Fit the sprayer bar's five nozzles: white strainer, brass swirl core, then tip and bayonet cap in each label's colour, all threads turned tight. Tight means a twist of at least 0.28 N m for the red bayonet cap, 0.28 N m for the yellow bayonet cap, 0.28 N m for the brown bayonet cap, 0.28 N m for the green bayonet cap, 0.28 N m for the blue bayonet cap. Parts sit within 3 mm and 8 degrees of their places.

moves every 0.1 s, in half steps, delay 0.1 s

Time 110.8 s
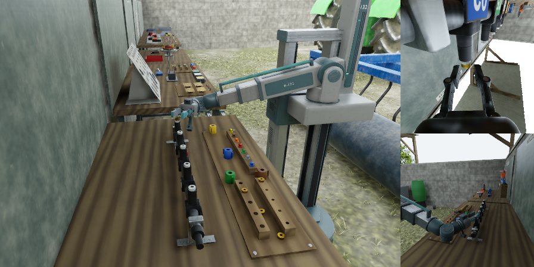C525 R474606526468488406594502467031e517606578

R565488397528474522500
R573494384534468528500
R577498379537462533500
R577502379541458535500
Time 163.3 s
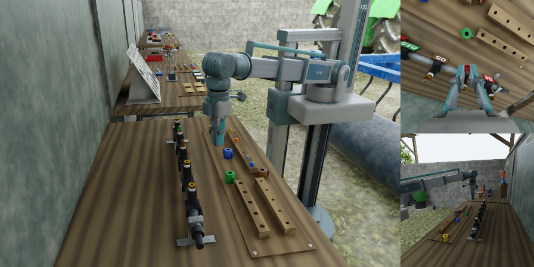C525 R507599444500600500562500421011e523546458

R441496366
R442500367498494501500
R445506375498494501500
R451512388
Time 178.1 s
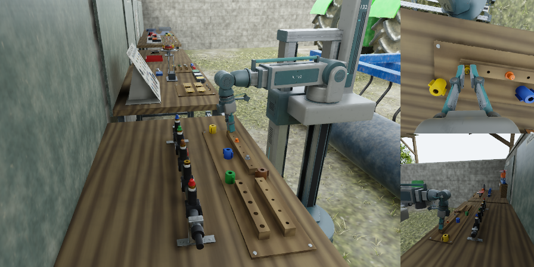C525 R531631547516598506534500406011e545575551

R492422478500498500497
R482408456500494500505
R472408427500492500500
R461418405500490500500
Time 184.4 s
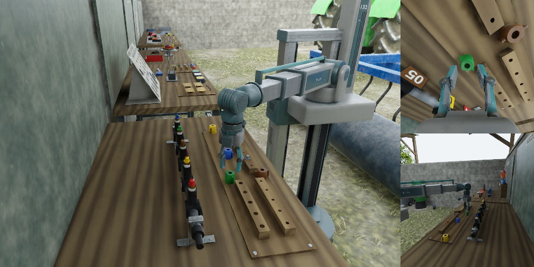C525 R521629458500600500590500457044e539572476

hold
hold
R500518500
R500538500
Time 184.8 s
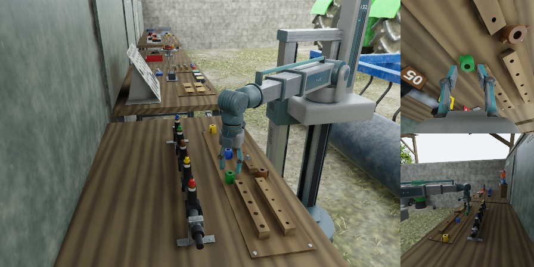C525 R521629458500600500590500457044e539573476

R500550500
R500546500
R500530500
R500516500
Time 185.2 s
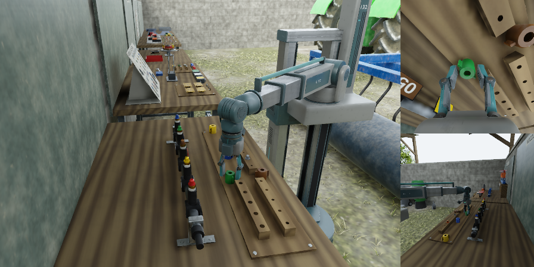C525 R521637458500600500590500457044e539579476

R500506500
hold
R500502500500500500481
R500500500
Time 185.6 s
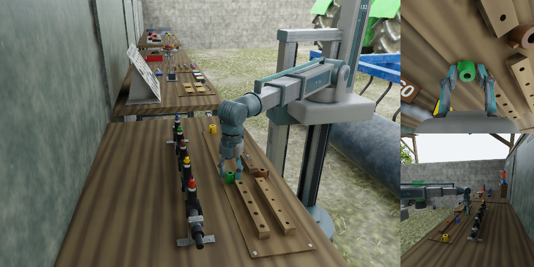C525 R521638458500600500590500457044e539580476

hold
hold
hold
hold
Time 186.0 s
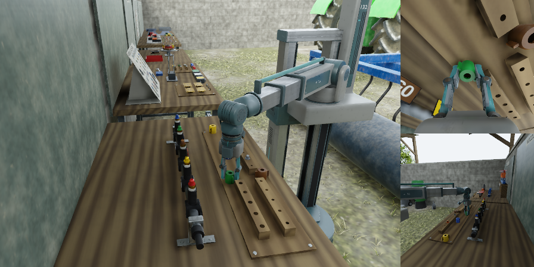C525 R521638458500600500590500457032e539580476

R500496500
R500476500500500500490
R498450501500502500500
R493418505500506500500
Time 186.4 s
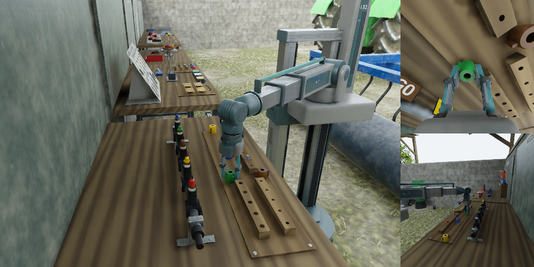C525 R521634458500600500590500457032e539577476

R486396512500510500500
R473386524500514500500
R457386537502518499500
R442394550502522499500
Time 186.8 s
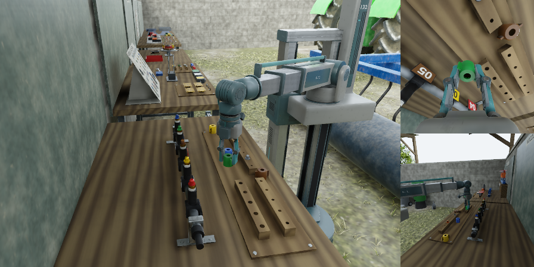C525 R518617461500600500587500451032e536562479

R429406559502524499500
R419420569500524500500
R412432573500524500500
R405444578501524502500
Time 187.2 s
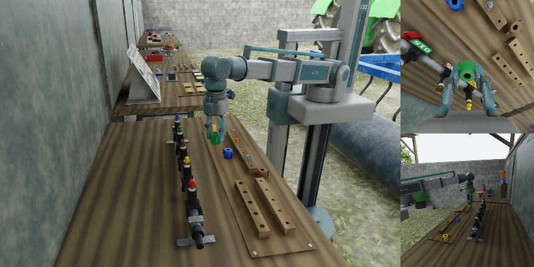C525 R505602472501600500580499440032e524550487

R402454580501526502500
R400466584501524502500
R400478584500522500500
R407490579500518500500
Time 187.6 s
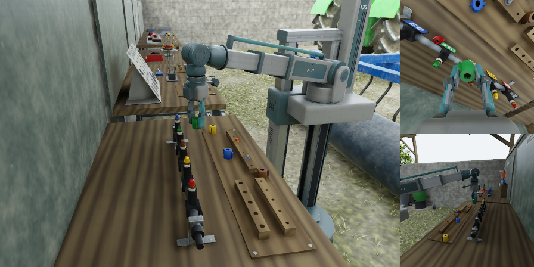C525 R489596485500600500571500429032e510544498

R419502569500514500500
R441518548501510502500
R463526531
R483524514
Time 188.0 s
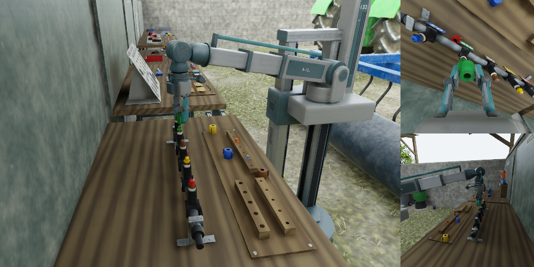C525 R478597495500600500565500424032e499545506

hold
hold
hold
R500500500
hold
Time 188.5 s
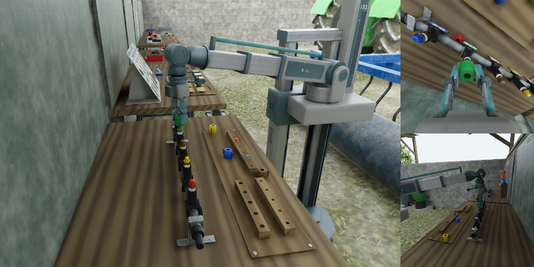C525 R477599496500600500565500424032e499547507

R500510500
R500526500
R500542500
R500546500
R500542500
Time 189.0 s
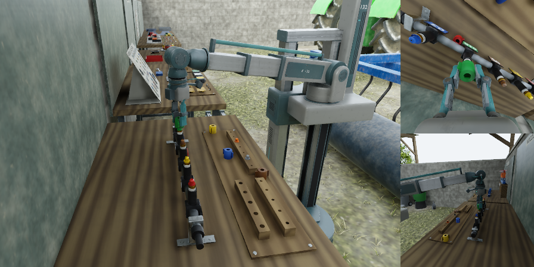C525 R477603496500600500565500424032e499551507

R500534500
R500522500
hold
hold
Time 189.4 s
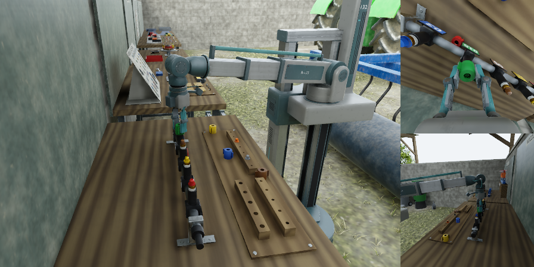C525 R477609496500600500565500424032e499555507

R500502500
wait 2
R500506500
R500510500
R500512500
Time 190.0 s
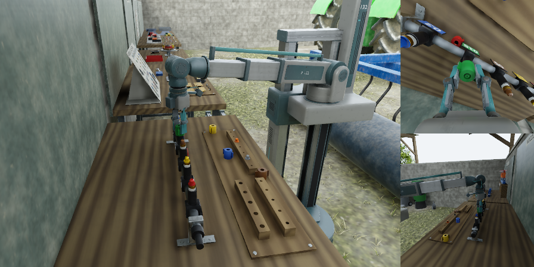C525 R477610496500600500565500424032e499556507

R500508500500504500500
R500504500500526500500
R500502500500554500500
R500502500500588500500
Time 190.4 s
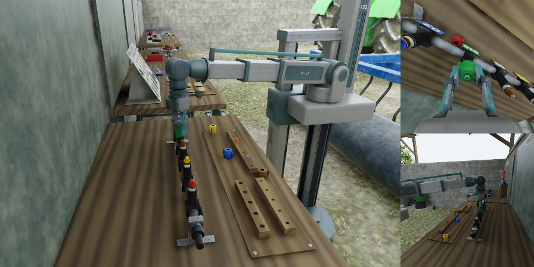C525 R477611496500600500560500420032e499557507

R500502500500612500500
R500502500500628500500
R500502500500634500500
R500502500500636500500
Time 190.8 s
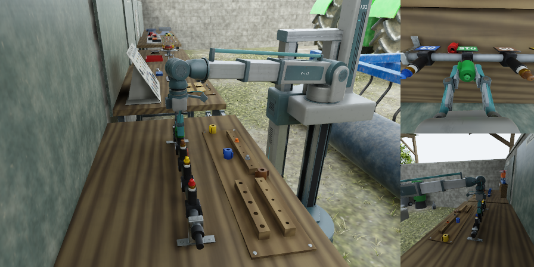C525 R477611496500600500502500400032e499557507

R500502500500632500500
R500502500500612500500
R500502500500588500500
R500502500500560500500
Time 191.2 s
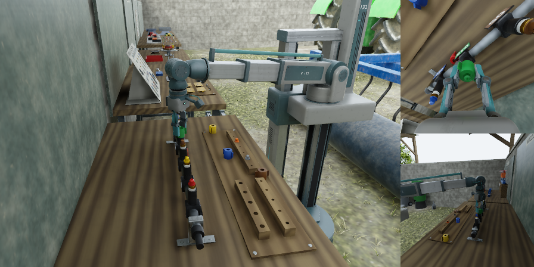C525 R477611496500600500436500423032e499557507

R500502500500540500500
R500502500500524500500
R500502500500516500500
R498500501500512500500
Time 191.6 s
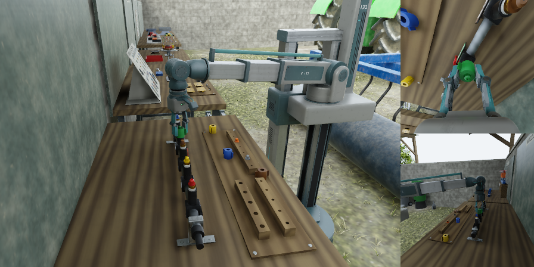C525 R477611496500600500422500438032e499557507

R500500500500500500500
hold
hold
hold
R500500500500498500500
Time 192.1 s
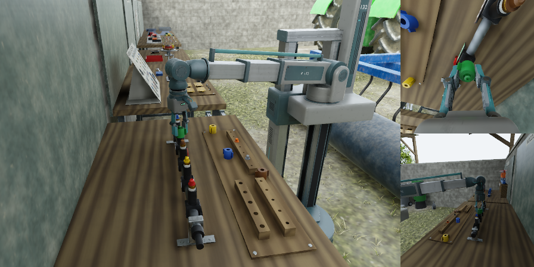C525 R477611496500600500421500439032e499557507

R500500500500498500514
hold
hold
hold
hold
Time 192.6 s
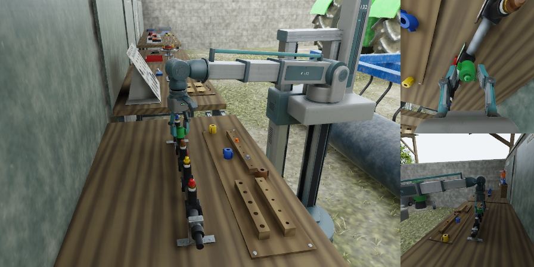C525 R477611496500600500422500438046e499557507

hold
R500496500
R500478500
R503458501500498500518
R514448503500490500500
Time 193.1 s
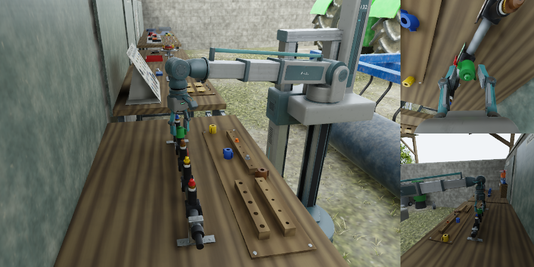C525 R477609496500600500422500438046e499555507

R532452504500478500500
R561466507500460500500
R582482509500442500500
R593496508500430500500
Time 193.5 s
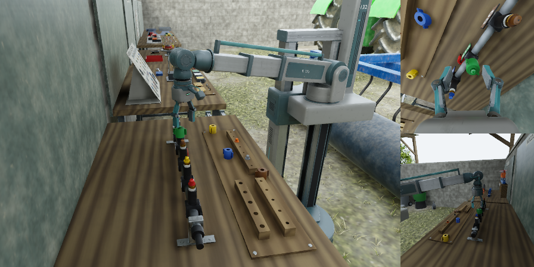C525 R485602497500600500435500424064e507549508

R593506508500422500500
R589514509500420500500
R582520509500420500500
R579526509502420499500
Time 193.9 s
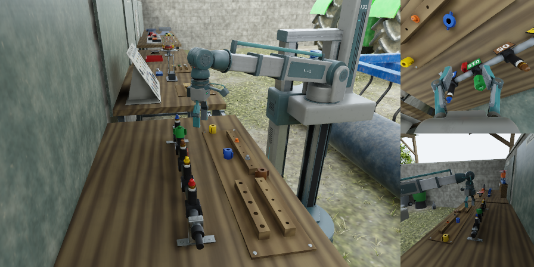C525 R500604498499600500474500403064e522551510

R573532508502420499500
R572538509502420499500
R569544508499420498500
R568554507499420498500
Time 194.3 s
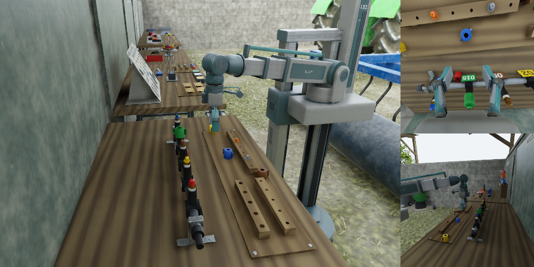C525 R512609499500600500520500402064e533556512

R562564506499420498500
R552574505500424500500
R541582503500432500500
R527576503500448500500
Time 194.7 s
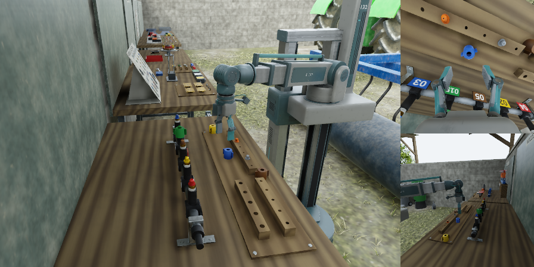C525 R521621500500600500560500420064e542566514

R516564501500464500500
R506540501
R500518500500492500500
R500506500
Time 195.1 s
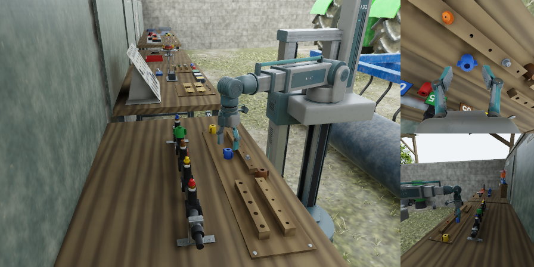C525 R523630500500600500572500430064e544573514

hold
hold
R500502500
R500520500
R500538500500502500500
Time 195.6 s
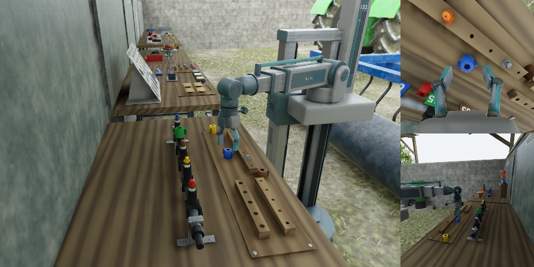C525 R523630500500600500572500431064e544574514

R500548500
R500544500
R500532500
R500518500
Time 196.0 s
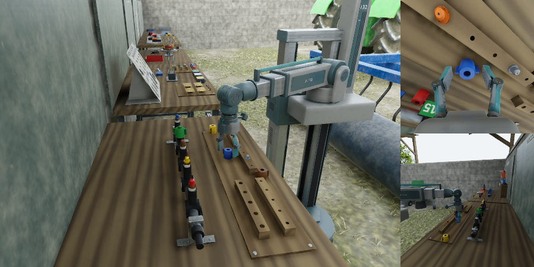C525 R523638500500600500571500430064e544580514

hold
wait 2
R500500500500500500477
hold
hold
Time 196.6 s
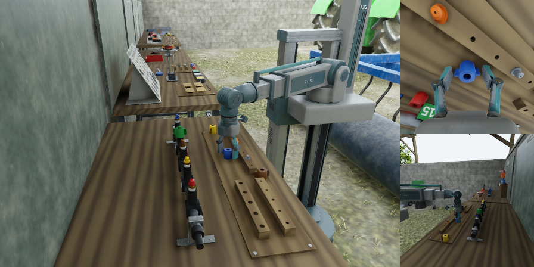C525 R523639500500600500571500430064e544581514

hold
hold
hold
hold
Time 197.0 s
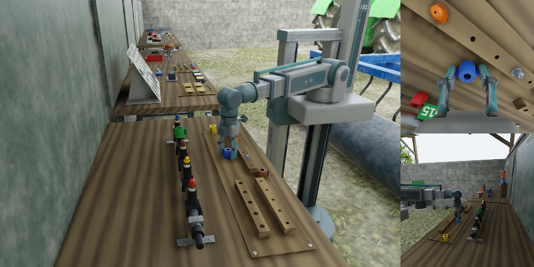C525 R523639500500600500571500430049e544581514

hold
R500488500500500500490
R500464500
R497434502
R489408505500504500500
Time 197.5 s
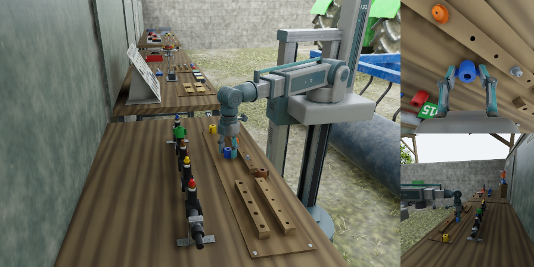C525 R523636500500600500571500430049e544577514

R476392512500506500500
R460386520500508500500
R443390527500510500500
R426398534500512500500
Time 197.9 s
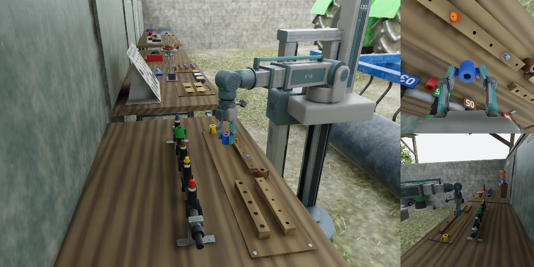C525 R519618502500600500569500428049e539562516

R412410542500512500500
R401422547500512500500
R393436550500512500500
R388448553502514499500
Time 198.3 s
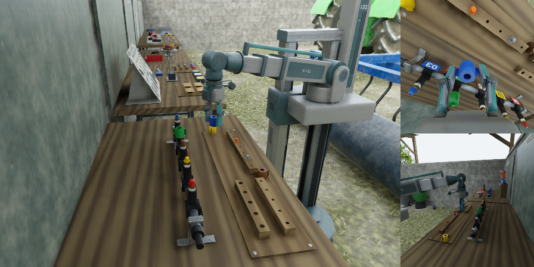C525 R505603509500600499564499423049e524550521

R385460555503512501500
R383470556501512502500
R388484553501510502500
R396498550500508500500
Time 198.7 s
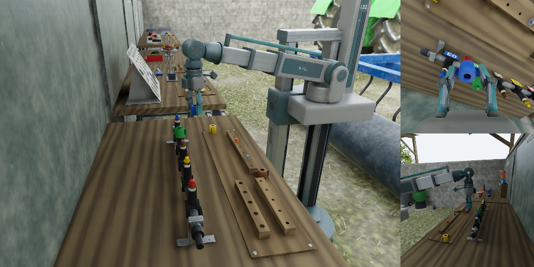C525 R486597518500600500558500419049e506545528

R418512540500506500500
R443524527
R470524513
R487518506
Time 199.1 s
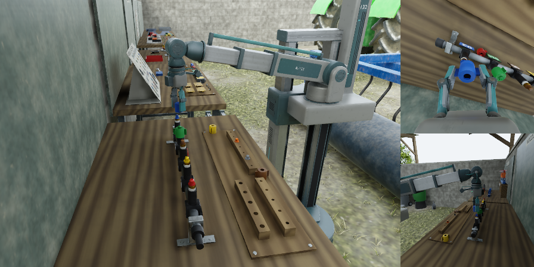C525 R473598525501600500556499417049e495547532

hold
hold
hold
hold
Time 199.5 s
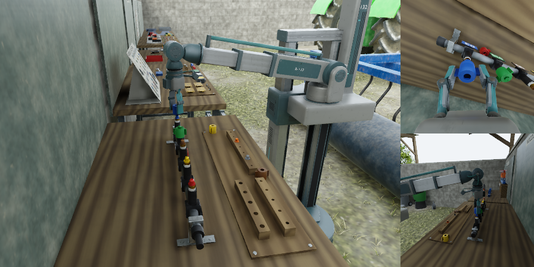C525 R472600525500600500556500417049e495548533

R500518500
R502536499
R501548497
R499546498
R500536500
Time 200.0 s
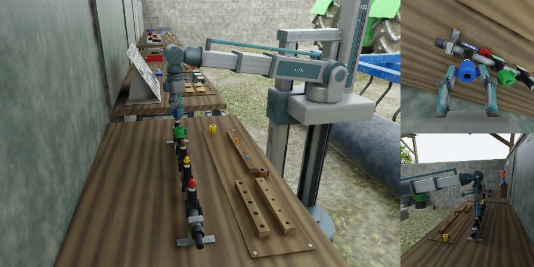C525 R472606525500600500556500417049e495553532

R500528500
R500516500
R500508500
hold
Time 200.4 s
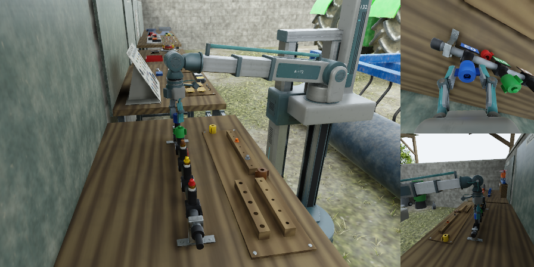C525 R472610525500600500556500417049e495556532

hold
R500506500
R500510500
R500512500
R500508500500504500500
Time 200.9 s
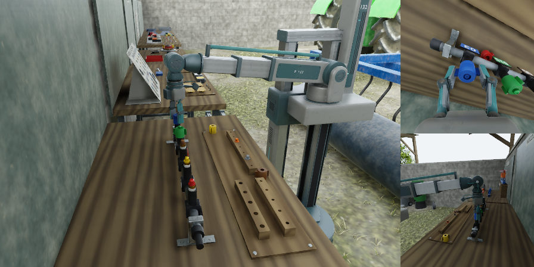C525 R472611525500600500556500417049e495558532

R500504500500514500500
R500502500500528500500
R500502500500544500500
R500502500500556500500
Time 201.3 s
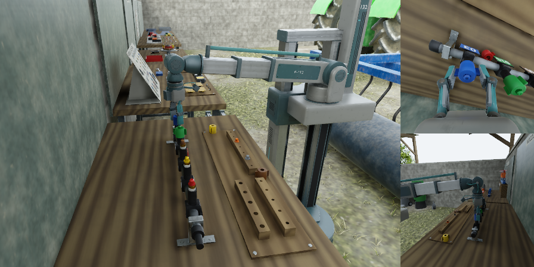C525 R472612525500600500548500412049e495558532

R500502500500564500500
R500502500500566500500
R500502500500566500500
R500502500500566500500
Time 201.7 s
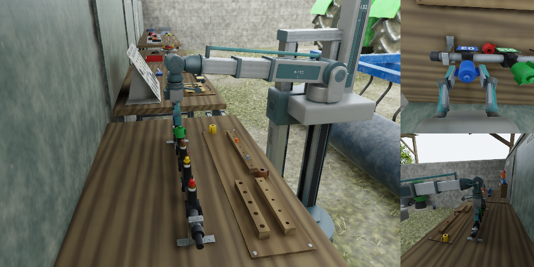C525 R472612525500600500514500401049e495558532

R500502500500566500500
R500502500500566500500
R500502500500566500500
R500502500500566500500
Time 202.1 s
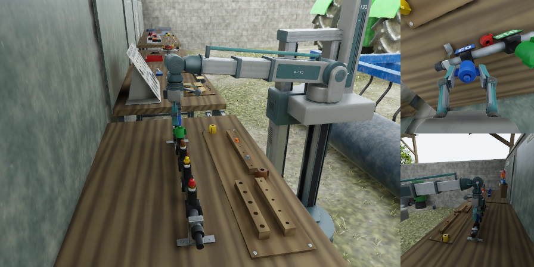C525 R472612525500600500476500403049e495558533

R500502500500566500500
R500502500500566500500
R500502500500564500500
R500502500500560500500
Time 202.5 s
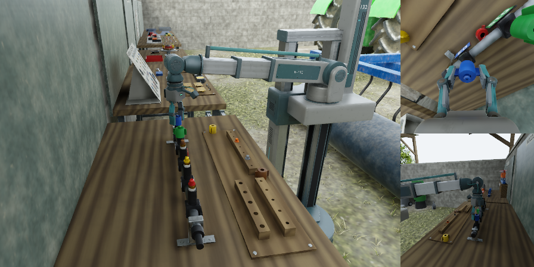C525 R472612526500600500442500418049e495558533

R500502500500552500500
R500502500500542500500
R500502500500534500500
R500502500500526500500
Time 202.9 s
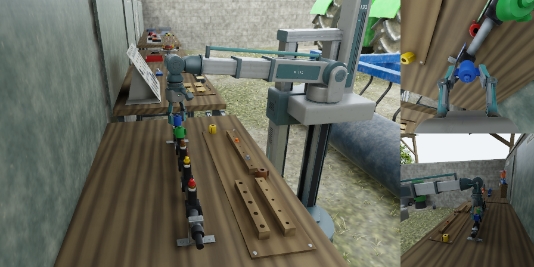C525 R472612526500600500422500438049e495558533

R500500500500518500500
R500500500500512500500
hold
R500500500500508500500
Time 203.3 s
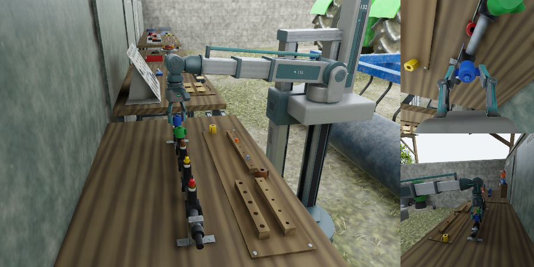C525 R472612526500600500417500445049e495558533

R500500500500502500500
hold
R500500500500502500500
hold
hold
R500500500500500500513
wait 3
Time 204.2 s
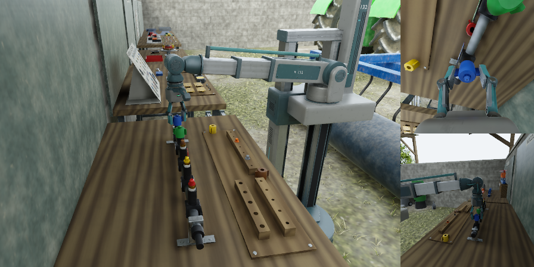C525 R472612526500600500417500445058e495558533

hold
R500486500
R500466500
R506450505500498500500
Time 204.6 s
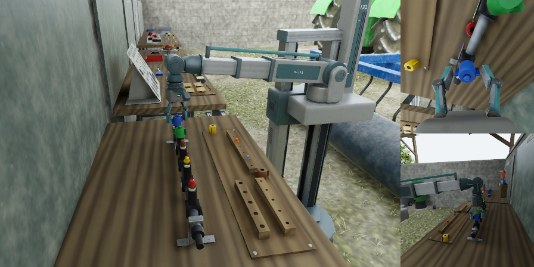C525 R472611526500600500416500445062e495557533

R514446513500494500503
R533454530500488500503
R554464550500482500503
R575478570500474500500
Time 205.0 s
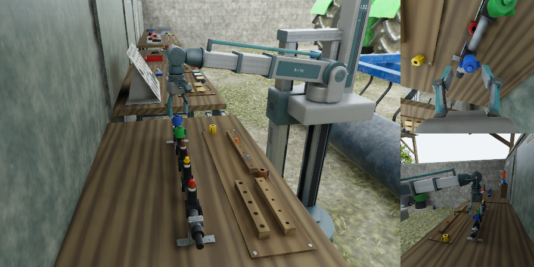C525 R475603529500600500419500442065e500550537

R587490583500468500500
R593504589500462500500
R593518589500458500500
R591532585500456500500
